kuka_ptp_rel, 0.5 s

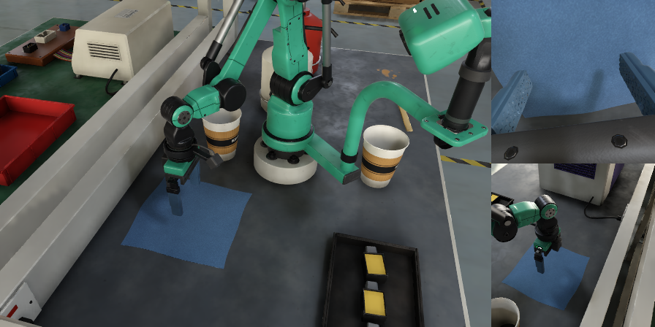R joints -9 11 143 0 90 56, 258 42 62, 0 0 -100, 72 69 0, 76. Camera 442 575 587, -39 -67 -63, -86 50 1

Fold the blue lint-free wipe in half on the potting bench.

PTP_REL {A1 0.20, A2 14.52, A3 15.44, A4 0.30, A5 0.38, A6 -0.15}
